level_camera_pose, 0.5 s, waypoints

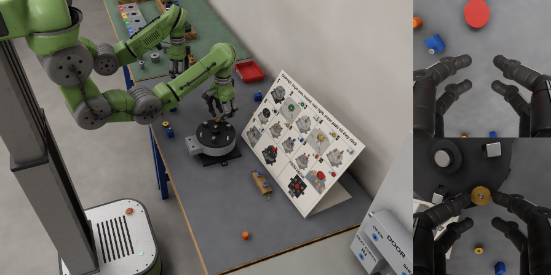R 50 903 1048, 0 100 0, -68 0 73, 24, tips 19 -20 147, 18 20 147, -18 20 147, -18 -20 147. L -117 893 1295, 0 100 0, 22 0 97, 25, tips 19 21 147, 18 -20 146, -18 -21 147, -18 21 146. Base. Camera 1012, 0 70 72, 100 1 0
R513726512500600500432500573024t500500500i500500500m500500500r500500500 L471723574500600500522500597025t500500500i500500500m500500500r500500500 B500500500

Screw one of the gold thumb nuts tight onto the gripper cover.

R512726513500600500410500543024i500501500
